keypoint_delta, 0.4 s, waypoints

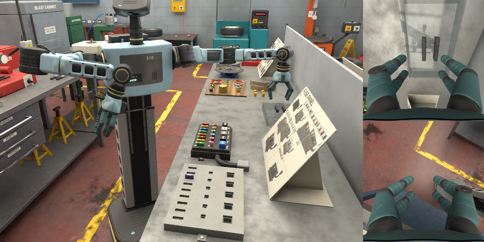R -298 454 963, -40 91 -14, -30 2 95, 37, tips 19 -27 131, 19 27 131, -19 27 131, -19 -27 131. L 498 487 1409, -1 100 0, 99 1 -16, 65, tips 19 41 131, 19 -41 131, -19 -41 131, -19 41 131. Base. Camera 1473, 0 40 92, 100 1 0

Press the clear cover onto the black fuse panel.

R500501500498500504501499496t500501500i500500500m500500500r500500500 L515539512508499501498502500t500500500i500500500m500500500r500500500 B500500499
